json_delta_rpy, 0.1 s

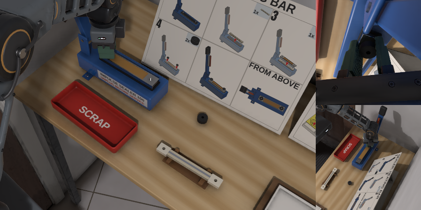R 552 162 94, 0 0 -100, 78 62 0, 24. Camera 107 -375 815, 45 37 -81, 65 -76 2

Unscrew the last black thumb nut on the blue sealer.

{"arm": {"position": {"x": -0.3, "y": 0.3, "z": 0.0}, "rotation": {"roll": 0.0, "pitch": 0.0, "yaw": 0.8}, "grip": 0.41}}
